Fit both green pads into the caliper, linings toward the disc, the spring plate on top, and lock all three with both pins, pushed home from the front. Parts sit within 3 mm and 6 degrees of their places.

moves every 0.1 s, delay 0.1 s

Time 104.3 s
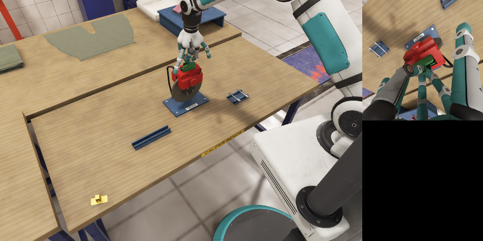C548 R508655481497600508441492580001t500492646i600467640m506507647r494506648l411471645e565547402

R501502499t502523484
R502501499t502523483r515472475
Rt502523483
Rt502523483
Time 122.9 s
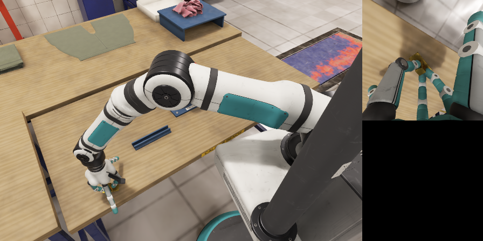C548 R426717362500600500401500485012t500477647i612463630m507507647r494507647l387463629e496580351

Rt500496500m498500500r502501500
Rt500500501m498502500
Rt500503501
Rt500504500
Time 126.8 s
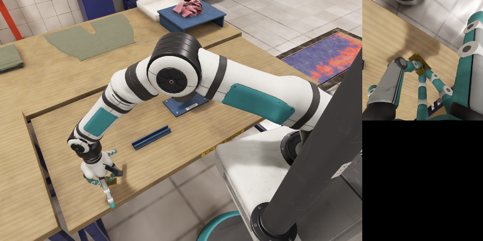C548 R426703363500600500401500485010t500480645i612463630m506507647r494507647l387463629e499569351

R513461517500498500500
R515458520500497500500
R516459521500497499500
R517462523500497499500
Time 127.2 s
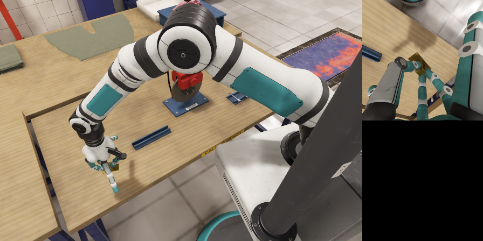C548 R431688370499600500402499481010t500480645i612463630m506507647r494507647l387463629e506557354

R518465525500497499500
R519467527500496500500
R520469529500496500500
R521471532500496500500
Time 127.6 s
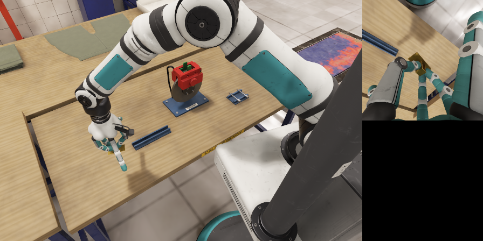C548 R438673381500600500403500477010t500480645i612463630m506507647r494507647l387463629e515546357

R521473533500496500500
R521474534500496500500
R522475534500497501500
R522476534500497501500
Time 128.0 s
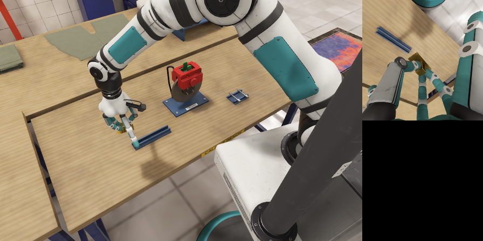C548 R446662395499600499404499471010t500480645i612463630m506507647r494507647l387463629e523539362

R523477535500496501500
R523480535500496501500
R523481536500496501500
R524483537500496501500
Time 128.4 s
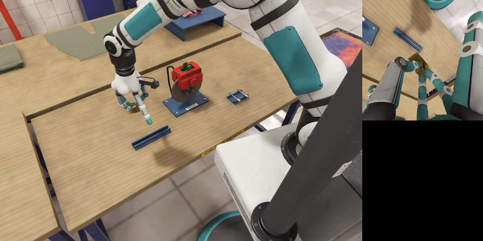C548 R455653410497600499406497466010t500480645i612463630m506507647r494507647l387463629e531534367

R524484538500496501500
R525487537500496501500
R525490538500496501500
R526493538500496501500
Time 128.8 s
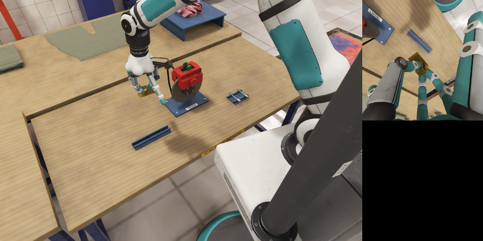C548 R465646426496600498408495460010t500480645i612463630m506507647r494507647l387463629e537533372

R527496538500496501500
R527497538500495502500
R527498538499495502500
R528498538499495502500
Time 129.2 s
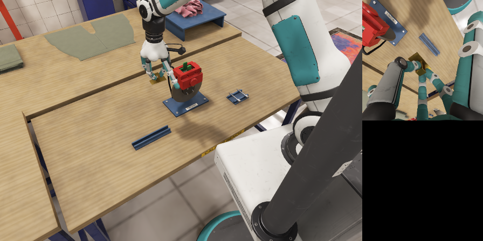C548 R476645443494600497411493454010t500480645i612463630m506507647r494507647l387463629e542534379

R528499538500495502500
R528499538500495502500
R528499537499495502500
R528500537499496502500
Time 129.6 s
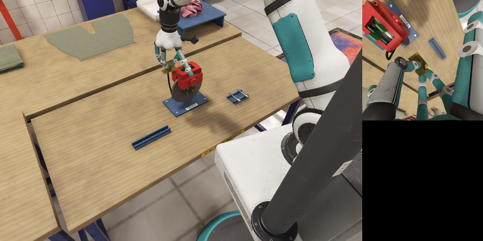C548 R487645460491599495415490448010t500481645i612463630m506507647r494507647l387463629e546538387

R528500536500497501500
R528504536
R527509534
R521511525
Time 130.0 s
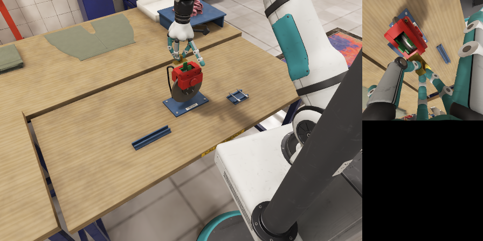C548 R498645476490599493418487444010t500481645i612463630m506508647r494507647l387463629e549544397

R514509515
R507505506
hold
hold
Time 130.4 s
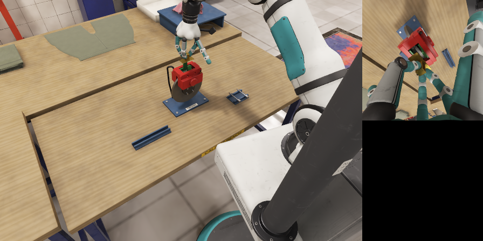C548 R504650484490599493418488444010t500481645i612463630m506508647r494507647l387463629e551549402

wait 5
R502500499
R502502499
R502503499
R501504499
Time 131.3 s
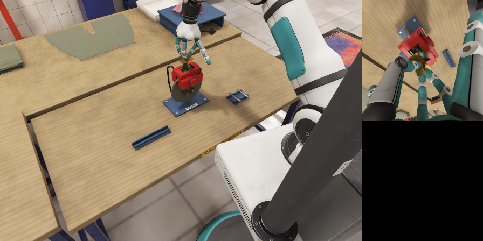C548 R504650483490599493418488444010t500481645i612463630m506508647r494507647l387463629e551549402

R501504499
R501505499499501500500
R502505499
R502504499
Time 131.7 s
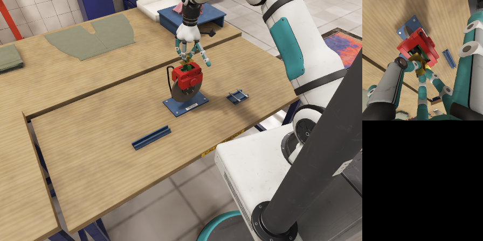C548 R504653483490599493418488444010t500481645i612463630m506508647r494507647l387463629e550550403

R502502499
R502501499
hold
hold
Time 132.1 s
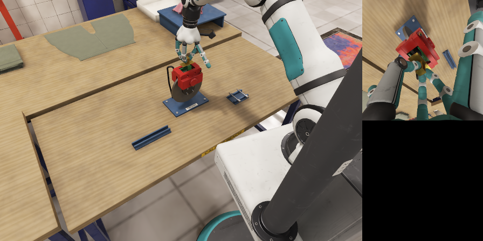C548 R505655483490599493418487445010t500481645i612463630m506508647r494507647l387463629e550551403

R501499499
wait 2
R501499500
R502500501
hold
R502500500
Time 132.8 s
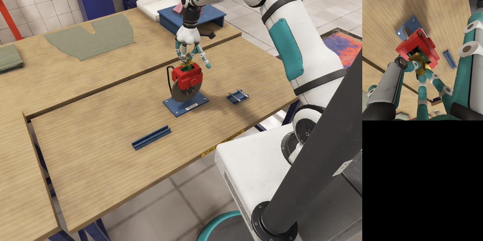C548 R504655484490599493418487445010t500481645i612463630m506508647r494507647l387463629e550551403

R501500499
hold
hold
hold
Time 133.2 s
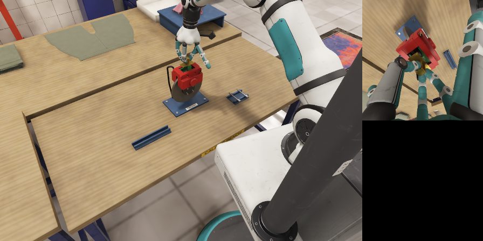C548 R505655484490599493418487445010t500481645i612463630m506508647r494507647l387463629e550551403

hold
R501501499
R501502499500501501500
R502503500
R502504500
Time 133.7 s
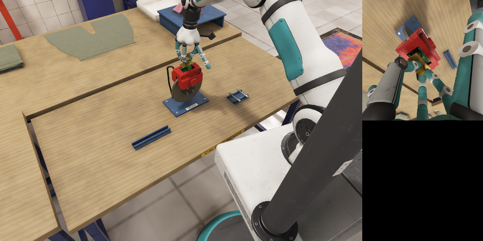C548 R504656484489599493417487445010t500481645i612463630m506508647r494508647l387463629e550551403

R501505500
R501505499
R501504499t500500503
R501504499t500502503
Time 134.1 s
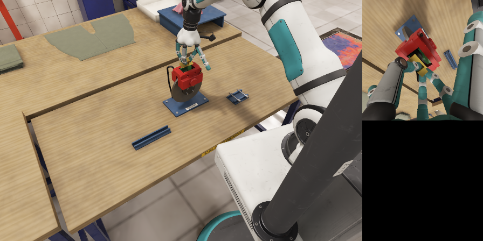C548 R505658484489599493417487446008t500483644i612463630m506507647r494508647l387463629e550552404

R501503500t500504503
R501503500
R501503500t500509497
R501502499t500511493
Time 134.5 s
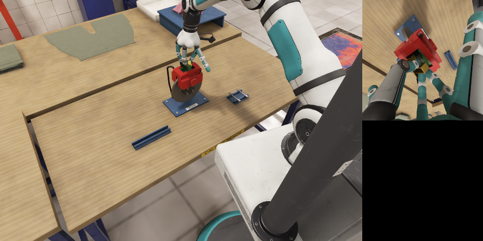C548 R505659484489599493417487446008t500479650i612463630m506505646r495505645l387463629e550553405

Rt500507495
R501501499t500505495
Rt500505495
Rt500507494
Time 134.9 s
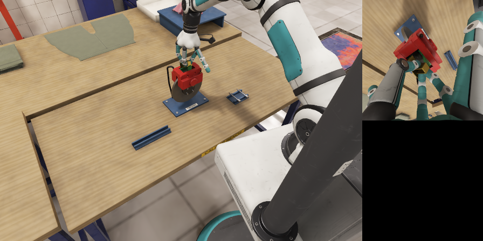C548 R504660484489599493417487446008t500479648i612463630m506505646r495505645l387463629e550553405

Rt500510493
Rt500514493
Rt500516493
Rt500515495
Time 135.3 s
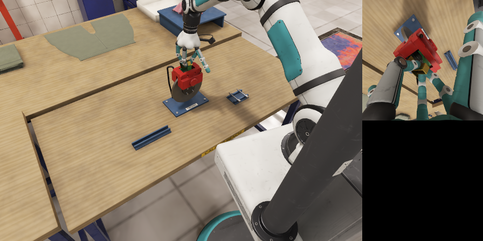C548 R504660484489599493417487445008t500479646i612463630m506505646r495505645l387463629e550553405

Rt500514496
R501498500t500514496
R501497500t500515494
R501496500t500515493
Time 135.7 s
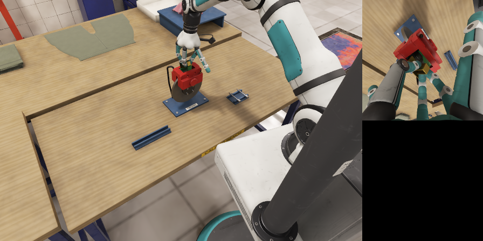C548 R505660484489599493417487446008t500481648i612463630m506506646r495506646l387463629e550553405

R501495500t500514491
R501495500t500510493
R501496500t500507494
R501496500t500501499
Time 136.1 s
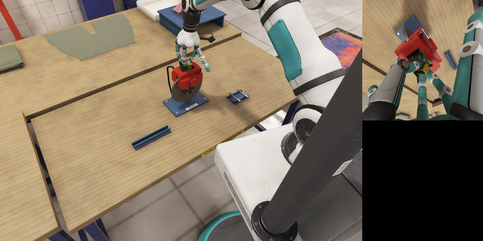C548 R504659484489599493417487446008t500481648i612463630m506507647r494507646l387463629e550553404

R501496500t500502498
R500496501t500505497
R500496501t500509495
R500497502t500513494
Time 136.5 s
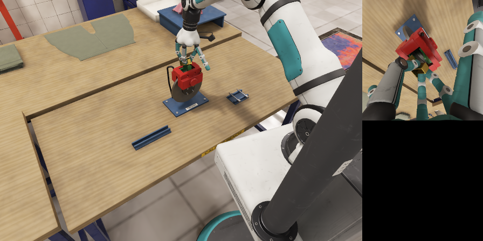C548 R504658484489599493417487446008t500478648i612463630m506504645r494504645l387463629e550553404

R500498502t500516493
R499499502t500518492
R499499502t500519491
R499499502t500519490
